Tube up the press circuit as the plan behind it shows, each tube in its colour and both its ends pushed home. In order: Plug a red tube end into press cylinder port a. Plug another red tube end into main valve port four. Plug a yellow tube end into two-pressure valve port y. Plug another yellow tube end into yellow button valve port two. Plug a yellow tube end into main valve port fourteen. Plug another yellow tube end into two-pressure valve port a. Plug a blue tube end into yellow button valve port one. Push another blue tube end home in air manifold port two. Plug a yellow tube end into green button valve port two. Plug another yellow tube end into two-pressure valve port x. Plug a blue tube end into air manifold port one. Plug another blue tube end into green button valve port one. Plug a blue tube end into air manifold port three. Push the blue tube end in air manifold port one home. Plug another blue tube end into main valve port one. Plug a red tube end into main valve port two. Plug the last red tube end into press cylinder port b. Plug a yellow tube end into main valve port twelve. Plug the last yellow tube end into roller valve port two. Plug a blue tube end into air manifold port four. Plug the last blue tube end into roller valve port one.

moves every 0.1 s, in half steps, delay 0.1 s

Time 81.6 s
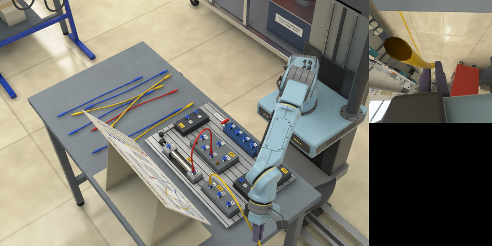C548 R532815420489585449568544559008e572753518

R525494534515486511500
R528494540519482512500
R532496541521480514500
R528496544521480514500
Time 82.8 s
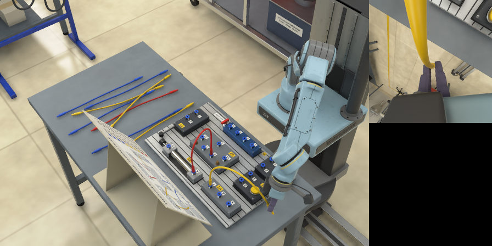C548 R546814446475594476523530593008e588736529

R505502556514480519500
R503502554512480519500
R499504552512478519500
R494504549512478519500
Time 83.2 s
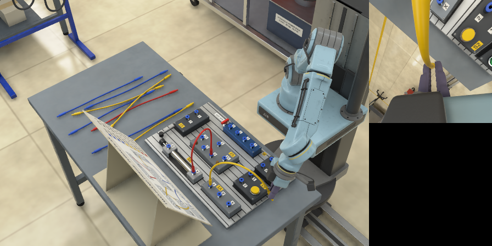C548 R548814458466592480503522597008e593730535

R490504545510478519500
R484504546510478519500
R476504542508476517500
R470506541506474518500
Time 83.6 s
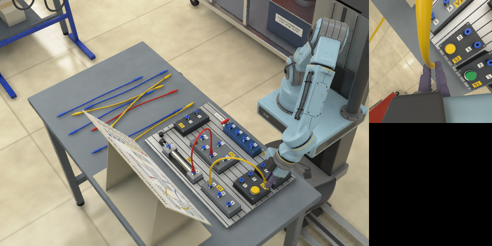C548 R545815469455587480480513597008e597725542

R468508543505476516500
R468512545503474516500
R464516546501474516500
R464520542501474514500
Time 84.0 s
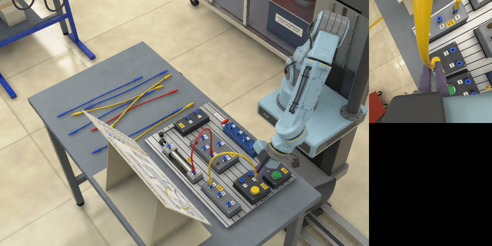C548 R538817478450582474462507592008e597723545

R465528535501474512500
R470534527501478510500
R479534516501484508500
R486532505501490506500
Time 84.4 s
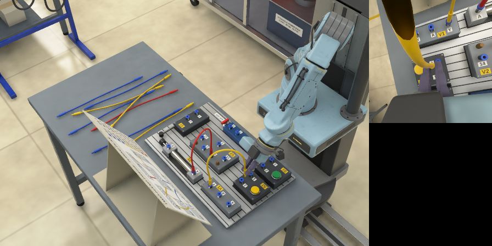C548 R531823486448578465445502583008e601725542

R494520503
hold
hold
R500500498
